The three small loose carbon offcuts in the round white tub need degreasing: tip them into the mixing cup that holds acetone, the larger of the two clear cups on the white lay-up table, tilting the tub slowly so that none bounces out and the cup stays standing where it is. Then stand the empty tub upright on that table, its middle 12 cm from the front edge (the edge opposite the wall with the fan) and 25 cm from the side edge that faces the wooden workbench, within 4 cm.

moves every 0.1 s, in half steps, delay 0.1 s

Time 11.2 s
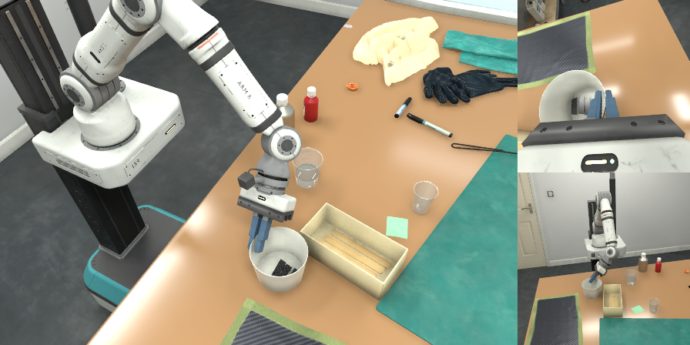C546 R486691377473576441417512554006e446579444

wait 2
R500490502
R500474502
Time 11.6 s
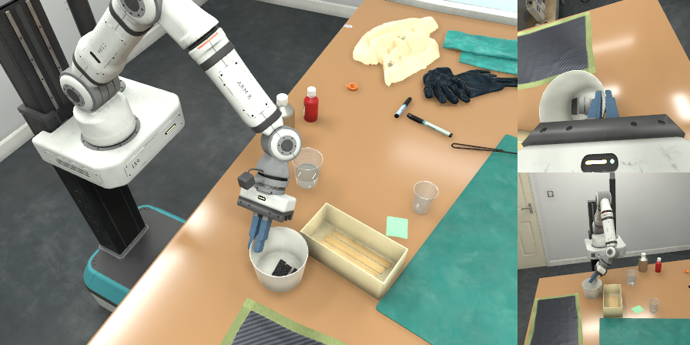C546 R486691377473576441417512554006e446579444

R500448500
R498426500
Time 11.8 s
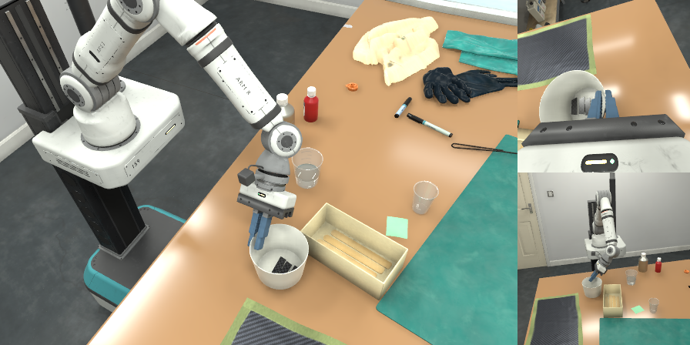C546 R486687378473576441417512554006e445577444

R498408500
R498398502
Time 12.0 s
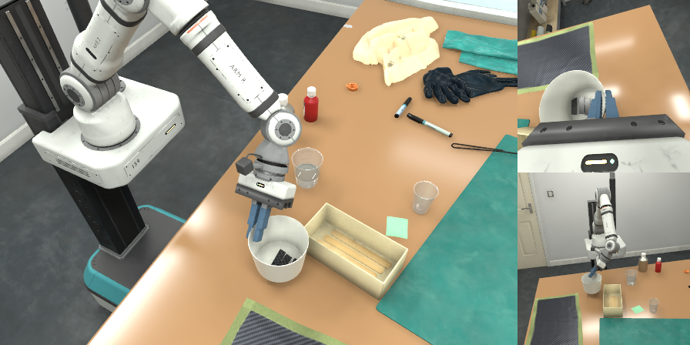C546 R486678378473576441417512554006e441574446

R501394504502500498500
R503396508506498497500
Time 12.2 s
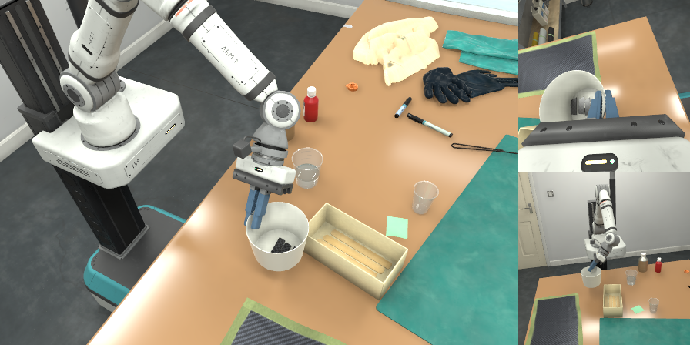C546 R486667378473577441417512554006e437569449

R504398516511498494500
R506402525515498490500
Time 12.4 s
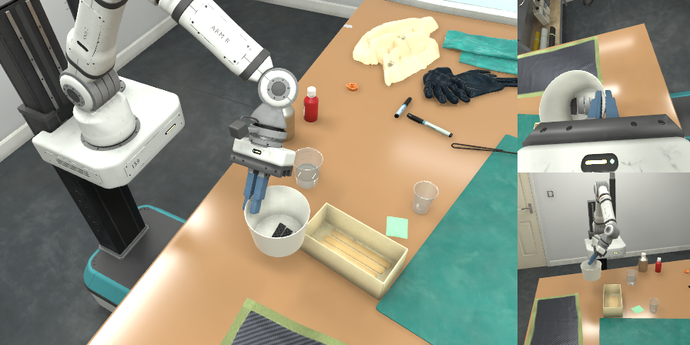C546 R486656379475579443416512553006e432565452

R512410545520498487500
R523422563524498484500
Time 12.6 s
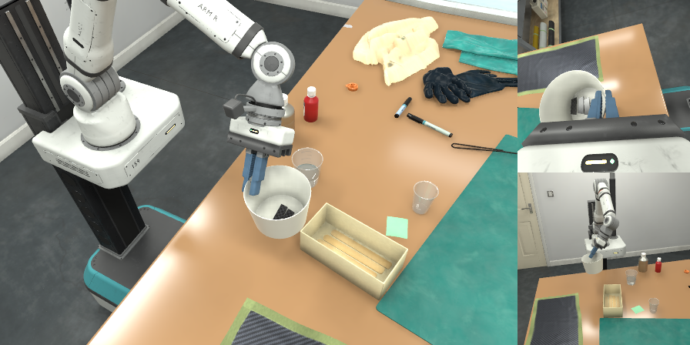C546 R487643384480584450416512554006e424560456

R532440582528496484500
R534458596528496484500
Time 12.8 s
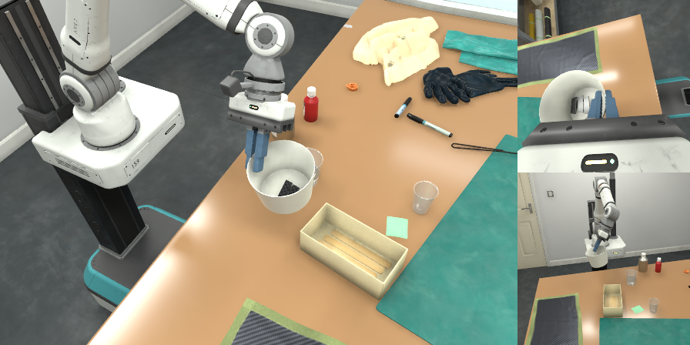C546 R490638390485588456417512554006e422559458

R535482604530498484500
R538502610530498484500
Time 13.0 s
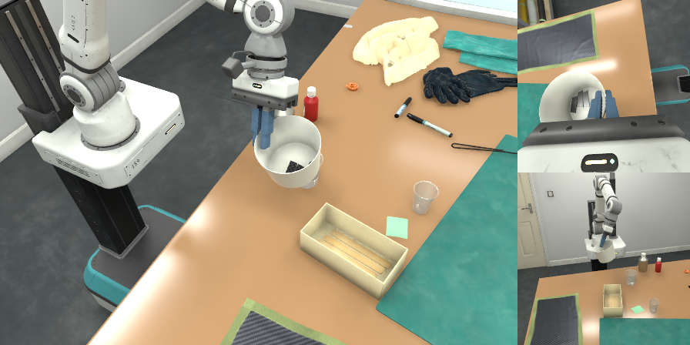C546 R494634401491593465416512554006e419557461

R538518610530496484500
R538528610530496484500
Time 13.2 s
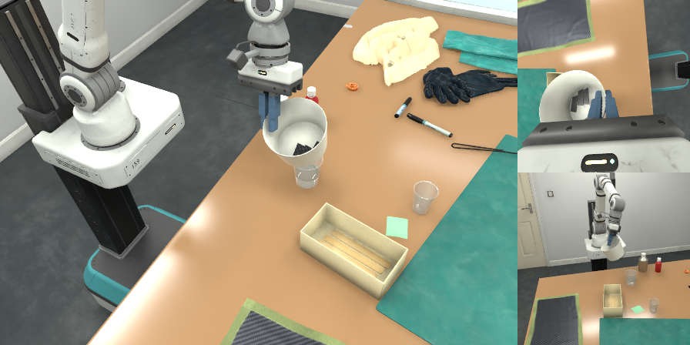C546 R498635412497597475417511554006e418556463

R537538606530498484500
R537546602528498486500
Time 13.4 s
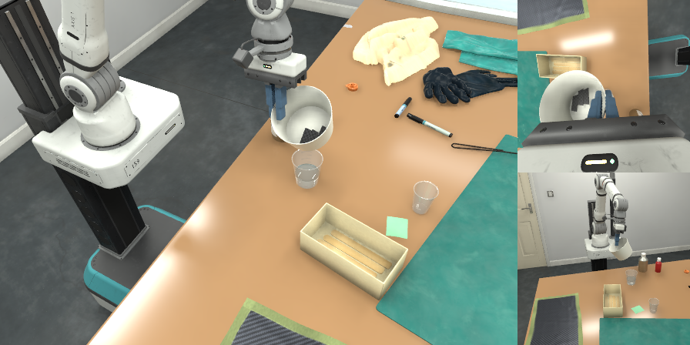C546 R502638424503599486416510554006e417556465

R534552598528498486500
R530554595528498486500
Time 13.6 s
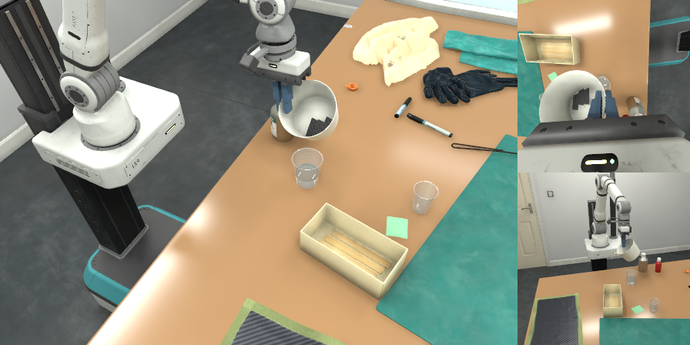C546 R507644437509600498416509554006e418556467

R529562589528498486500
R528570583524498486500
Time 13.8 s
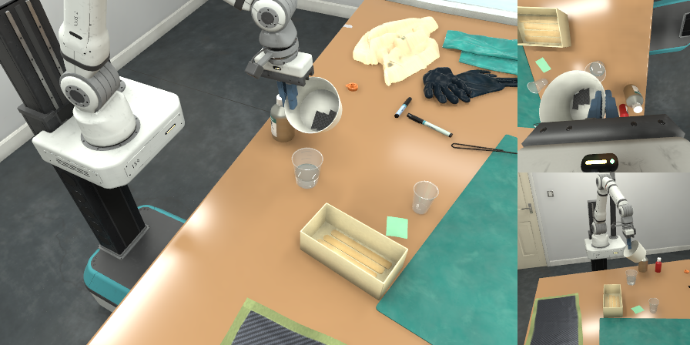C546 R509648444513599506416508554006e418556467

R526570569519498489500
R520562556513500494500
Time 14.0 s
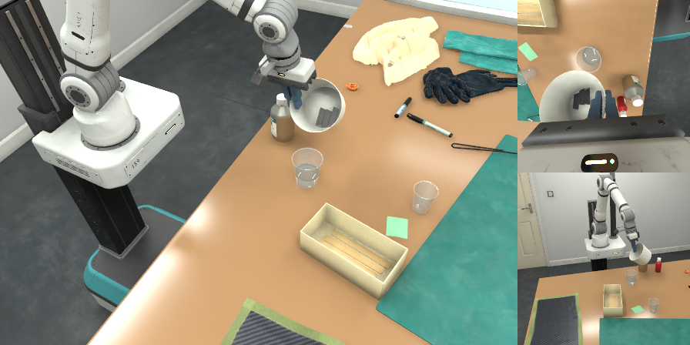C546 R512656453518597514416508554006e421557468

R511546537508500497500
R505530520
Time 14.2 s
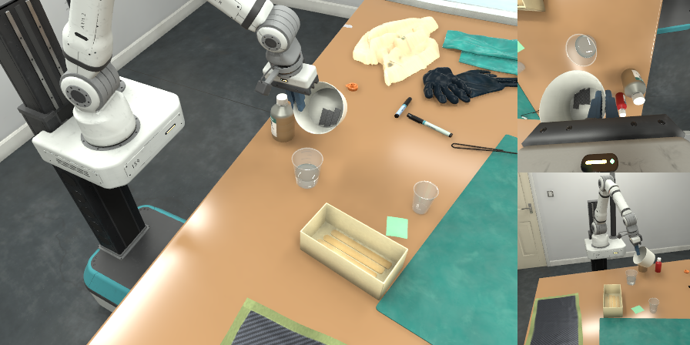C546 R514661458519597518416507554006e424558468

R499514508
hold
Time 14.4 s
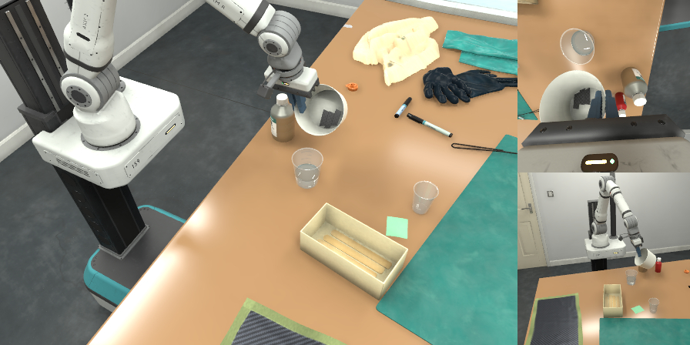C546 R515664460520596518416507554006e426559468

hold
R500500500
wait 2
R498502498504500497500
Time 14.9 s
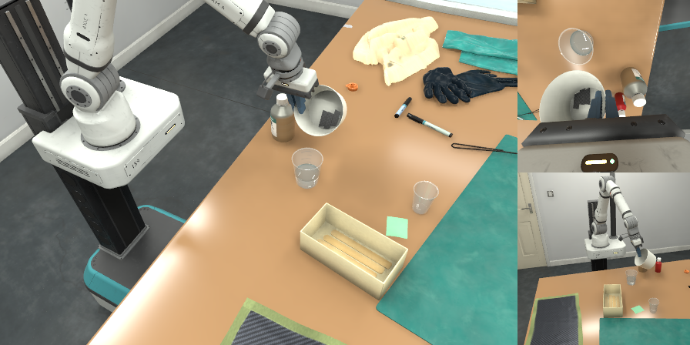C546 R514664460520596518416507554006e426559468

R498504498507500495500
R497506494513500492500
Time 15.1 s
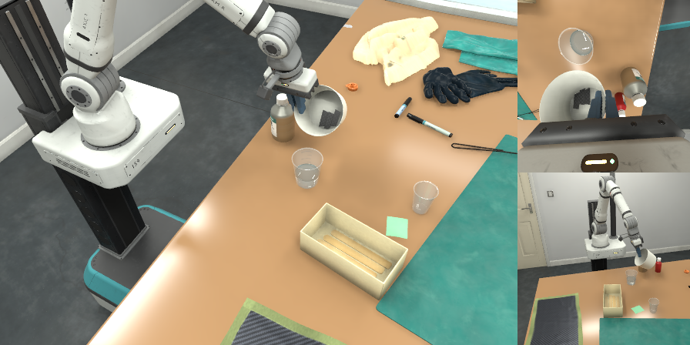C546 R514664460520596519416507554006e426559468

R497508492517500490500
R497510490521500489500
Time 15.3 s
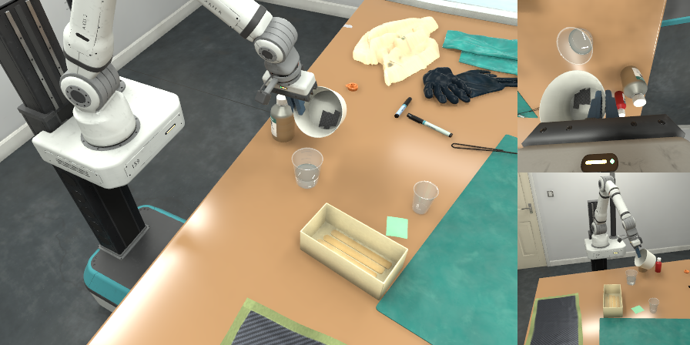C546 R514665459523595523416507554006e426559467

R497508490525498488500
R495508491524498486500
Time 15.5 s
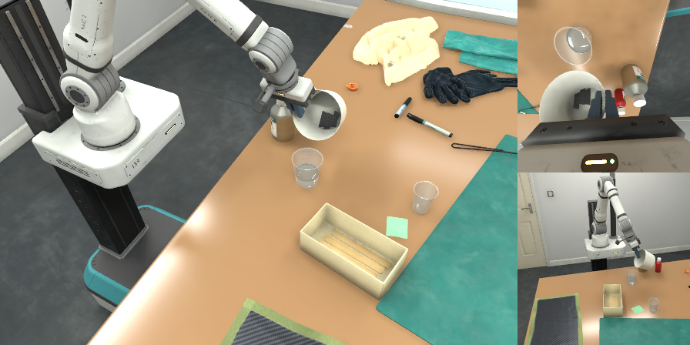C546 R514666458527592530417506555006e426559465

R494508489524500486500
R494504489522500487500
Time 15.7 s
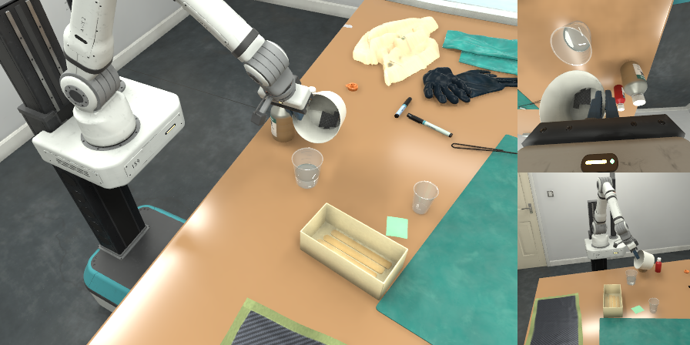C546 R513667457530587539416505555006e426560462

R497504490521500489500
R495506493519500491500
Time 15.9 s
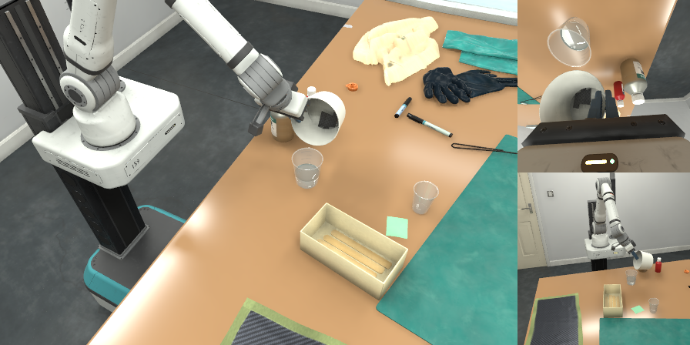C546 R513668456535582546417505555006e427561459

R495504493517500492500
R495502493515500492500
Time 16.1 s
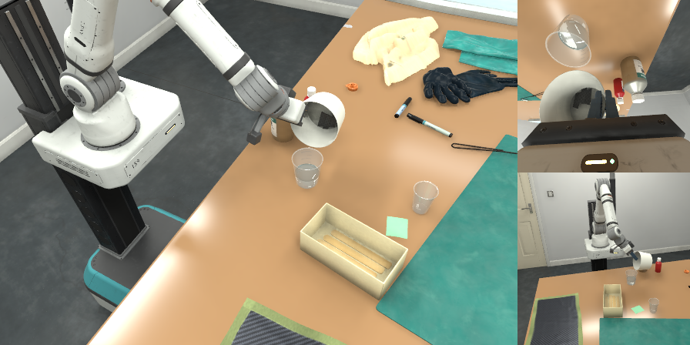C546 R512668455537577552417503555006e428562457

R495502495513500492500
R497502492511500492500
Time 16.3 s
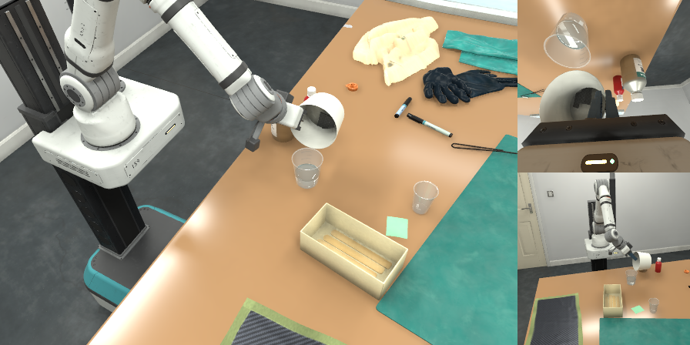C546 R512668454540573556417503555006e428563454

R497500492511500494500
R497500492511500494500
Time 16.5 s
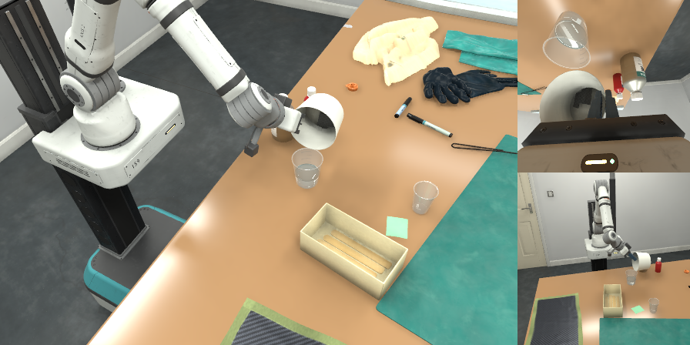C546 R511669454542569559417503556006e429563453

R497502494511500494500
R497502494511500494500
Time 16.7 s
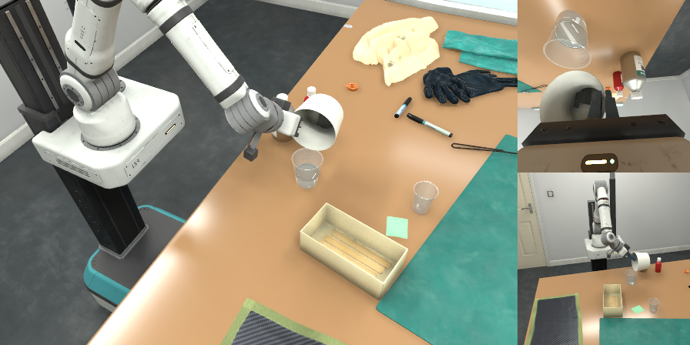C546 R511669453543566562417502556006e429564451

R497500494511500494500
R497500496511500494500
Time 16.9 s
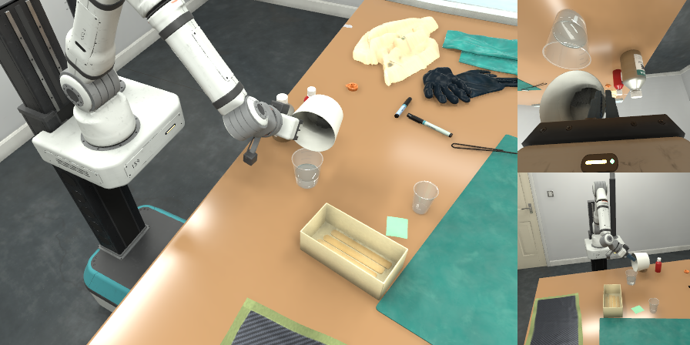C546 R511669452544562564417502556006e430565449

R497500496509500495500
R495498497509500495500
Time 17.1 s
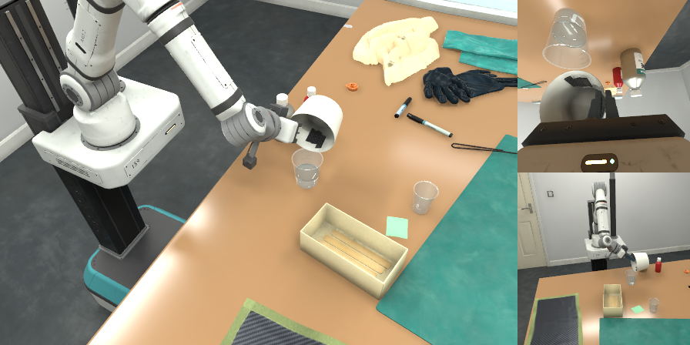C546 R511669452546559567417501556006e431566448

R495498497511500494500
R497498496511500494500
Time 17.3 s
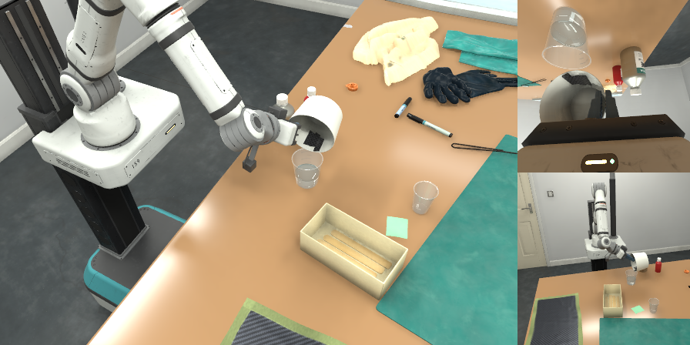C546 R510669451547556569417501556006e431567446

R499498496511500494500
R497498496511500494500
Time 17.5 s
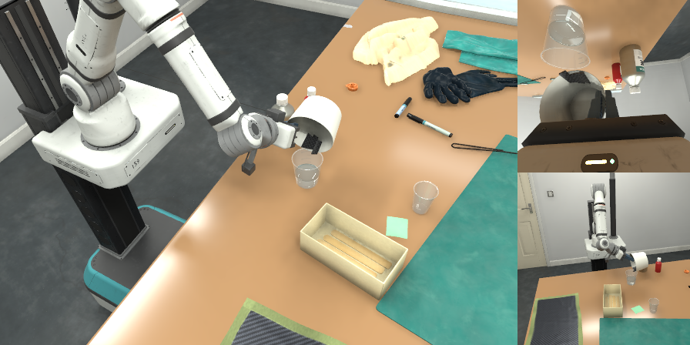C546 R510669451548552571417500556006e432568445

R497500494511500494500
R497500494509500495500
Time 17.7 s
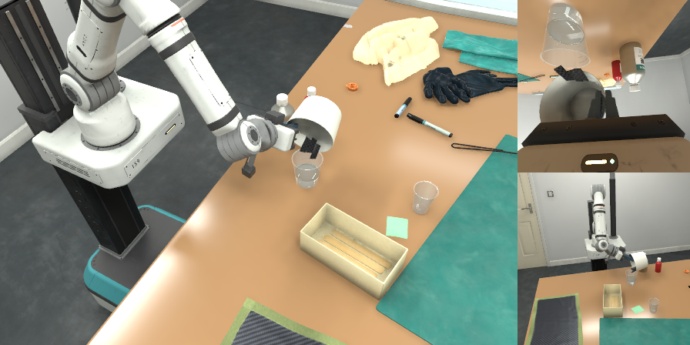C546 R510669451549548573417500556006e433569443

R497498494509500495500
R497496496511500494500
